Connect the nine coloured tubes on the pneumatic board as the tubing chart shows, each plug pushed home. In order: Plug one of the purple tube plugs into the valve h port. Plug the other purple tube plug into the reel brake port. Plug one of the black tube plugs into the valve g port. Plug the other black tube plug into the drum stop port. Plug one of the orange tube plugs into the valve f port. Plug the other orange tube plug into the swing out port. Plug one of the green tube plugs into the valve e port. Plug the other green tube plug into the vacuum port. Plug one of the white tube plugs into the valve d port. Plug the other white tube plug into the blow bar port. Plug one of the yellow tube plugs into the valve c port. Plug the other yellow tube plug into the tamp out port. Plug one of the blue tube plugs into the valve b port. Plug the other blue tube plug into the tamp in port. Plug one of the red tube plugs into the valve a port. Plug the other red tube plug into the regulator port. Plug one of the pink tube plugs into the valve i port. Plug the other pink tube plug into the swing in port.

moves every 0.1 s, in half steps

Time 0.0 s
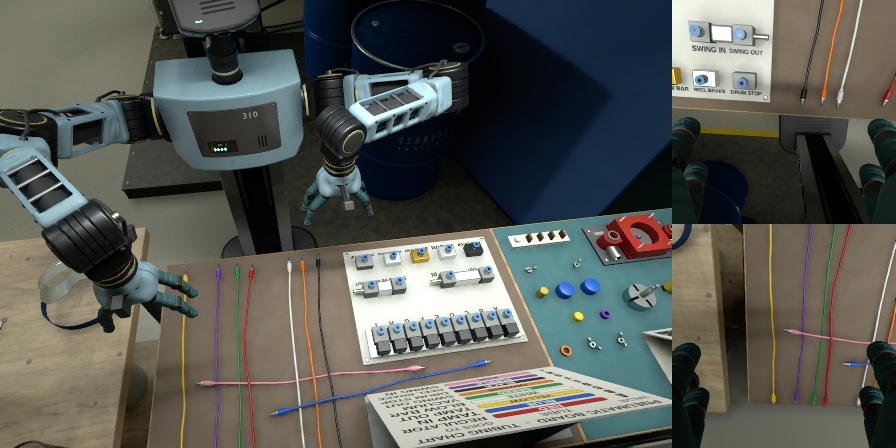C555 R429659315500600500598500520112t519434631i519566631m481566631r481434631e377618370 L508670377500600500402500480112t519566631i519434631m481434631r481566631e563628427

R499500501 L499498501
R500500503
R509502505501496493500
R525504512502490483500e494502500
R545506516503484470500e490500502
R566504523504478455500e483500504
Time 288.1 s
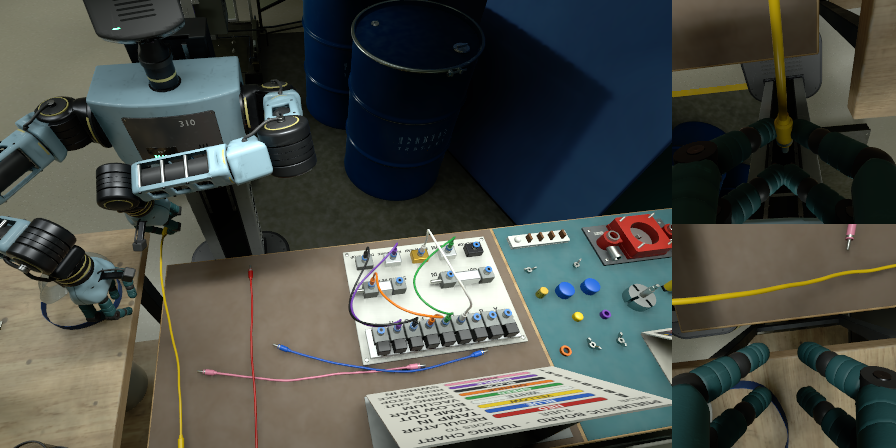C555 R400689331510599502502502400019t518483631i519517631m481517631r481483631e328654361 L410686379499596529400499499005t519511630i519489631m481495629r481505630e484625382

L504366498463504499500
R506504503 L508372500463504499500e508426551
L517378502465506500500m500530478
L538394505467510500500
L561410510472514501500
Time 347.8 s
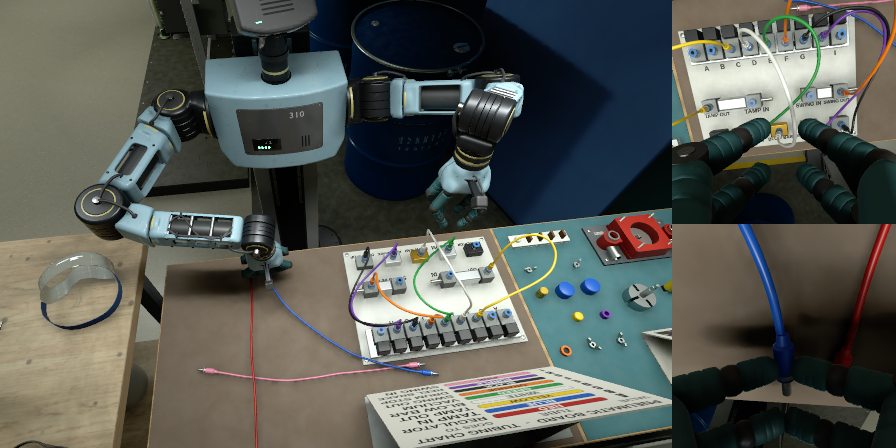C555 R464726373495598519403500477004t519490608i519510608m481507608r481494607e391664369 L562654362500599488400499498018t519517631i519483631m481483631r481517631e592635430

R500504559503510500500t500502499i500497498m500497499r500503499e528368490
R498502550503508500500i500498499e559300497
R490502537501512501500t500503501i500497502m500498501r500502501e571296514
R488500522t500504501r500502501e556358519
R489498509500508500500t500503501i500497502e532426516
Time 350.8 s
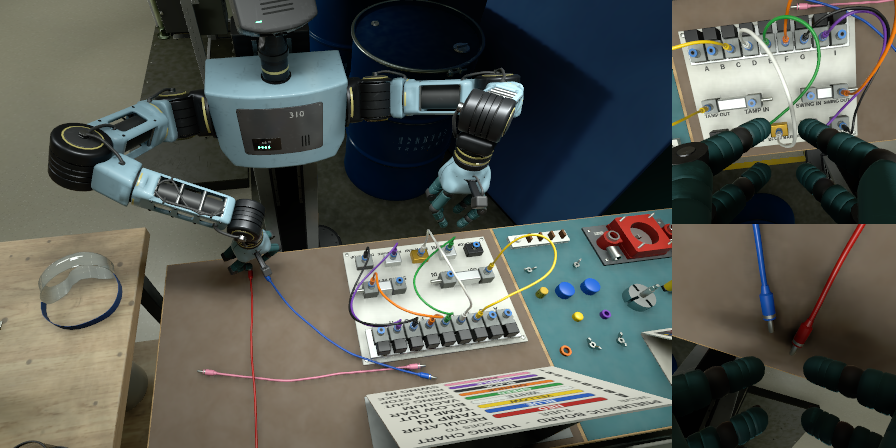C555 R456716372489598517417500444022t519481609i519519609m481519609r481482609e394629373 L562654362500599488400500498018t519517631i519483631m481483631r481517631e592635430

R479506484499470499500
R488504492499482499500
hold
hold
hold
hold
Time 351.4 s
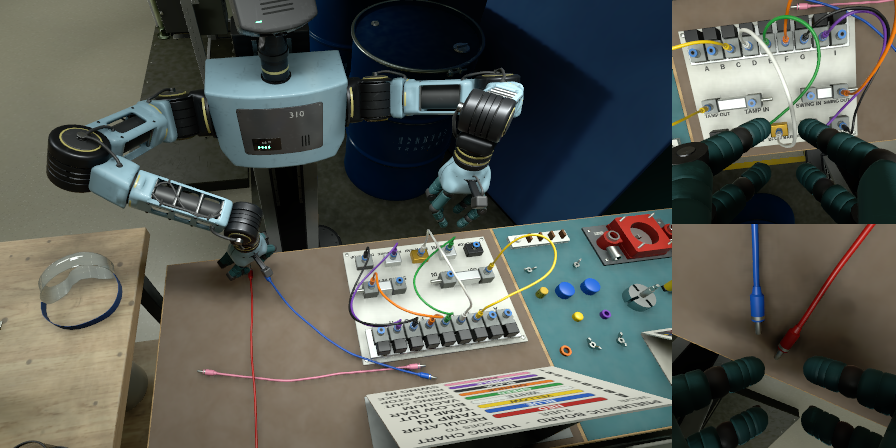C555 R454717370488598515423500436022t519481609i519519609m481519609r481482609e393630373 L562654362500599488400500498018t519517631i519483631m481483631r481517631e592635430

R509498505500504500500
R522500509500506500500
R532500513500508500500
R535500513500508500500
R526498510
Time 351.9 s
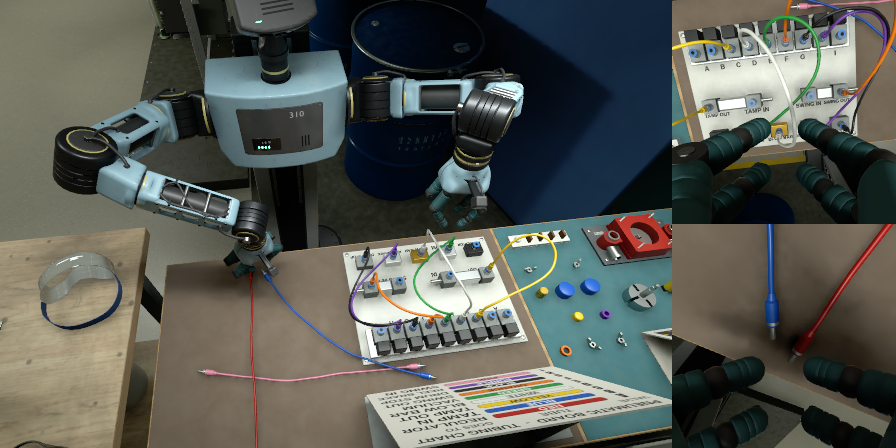C555 R459717371488598515421500439022t519481609i519519609m481519609r481482609e396630372 L562654362500599488400500498018t519517631i519483631m481483631r481517631e592635430

hold
hold
hold
hold
hold
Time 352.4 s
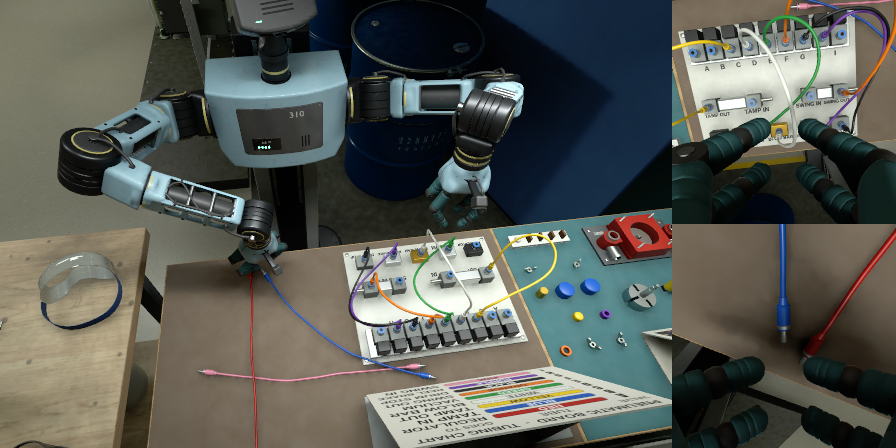C555 R460717372488598516420500440022t519481609i519519609m481519609r481482609e398630372 L562654362500599488400500498018t519517631i519483631m481483631r481517631e592635430

R499518501
R499538501500498500500
R497566503
R496582502500496500500e525534482
R497576503
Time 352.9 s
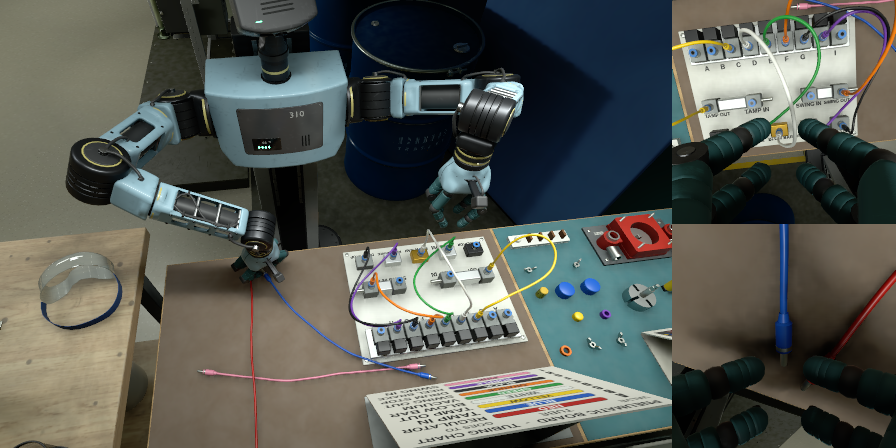C555 R460727372488598516421500439022t519481609i519519609m481519609r481482609e400634369 L562654362500599488400500498018t519517631i519483631m481483631r481517631e592635430

R497558503499498499500
R497532503
R497514503
hold
Rm500500501
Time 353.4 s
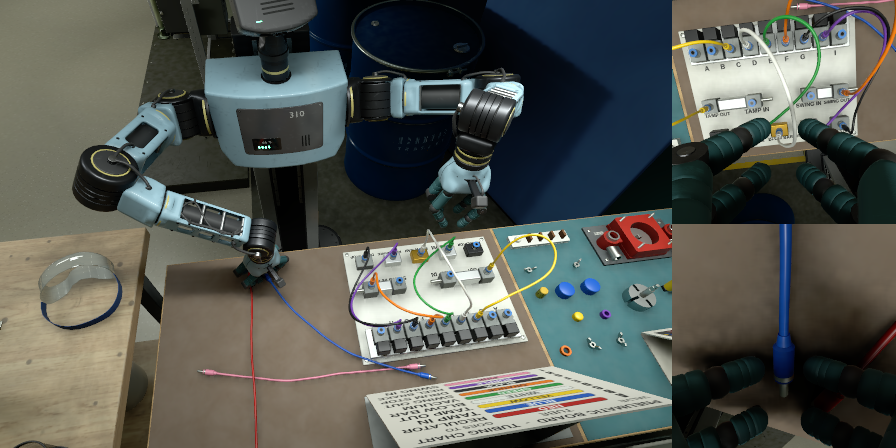C555 R460733372488598515422500438022t519481609i519519609m481518608r481482609e403637368 L562654362500599488400500498018t519517631i519483631m481483631r481517631e592635430

hold
hold
hold
Rm500501501
R499502501
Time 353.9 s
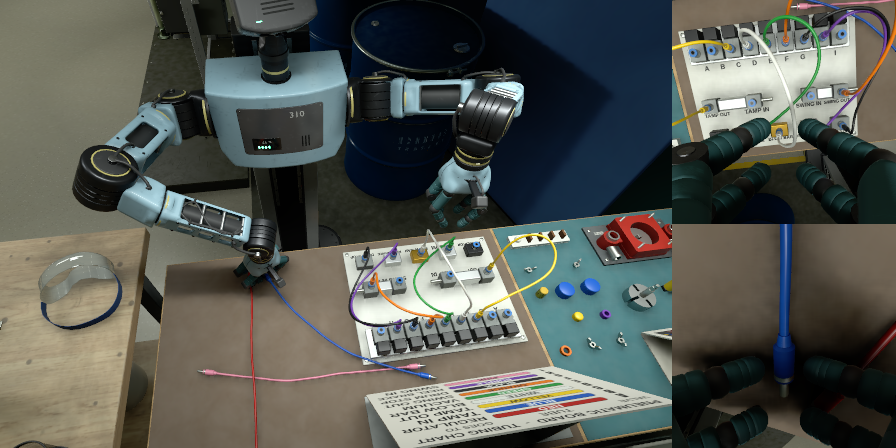C555 R460733372488598515422500438022t519481609i519519609m481518609r481482609e403637368 L562654362500599488400500498018t519517631i519483631m481483631r481517631e592635430

R499504501
R499506501
Rt500505500i500495500m500496501r500505500
hold
Rm500496501r500505500
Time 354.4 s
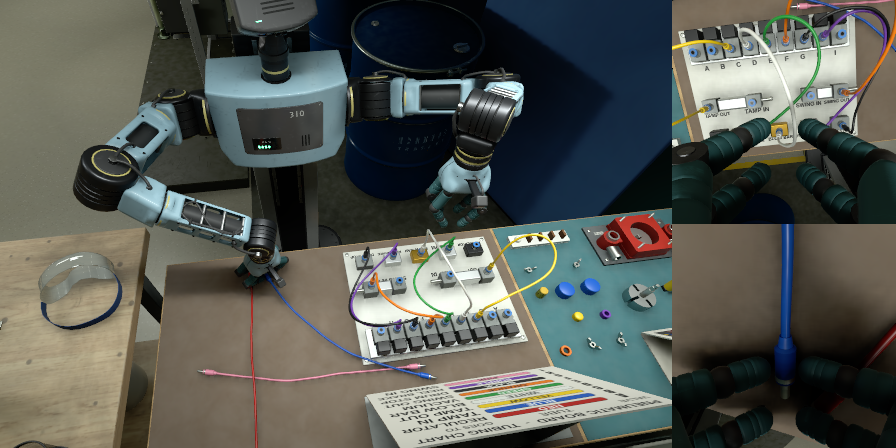C555 R461733372488598515422500438014t519485608i519515608m481515609r481486609e403637368 L562654362500599488400500498018t519517631i519483631m481483631r481517631e592635430

Rt500504501i500496501m500495500r500505500
R496506502t500504501i500496501m500495500r500505500
Rt500504501i500496501m500495500r500505500
Rt500500501i500500501m500495500r500505500
R496506502t500499500i500501500m500495500r500505500
